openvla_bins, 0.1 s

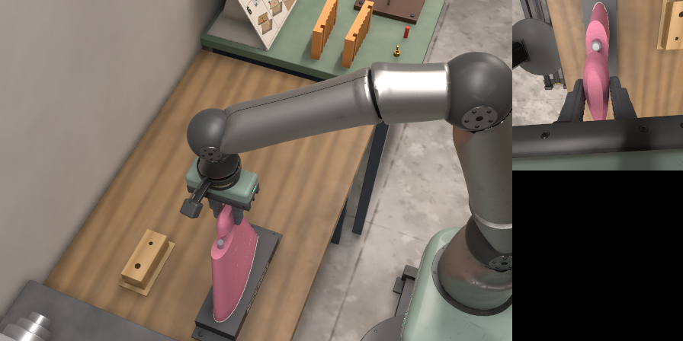R -49 77 1060, 6 58 81, -92 -28 27, 28. Base. Camera 1985, -2 -58 -81

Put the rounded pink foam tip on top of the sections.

126 132 127 128 128 128 0 128 128 128
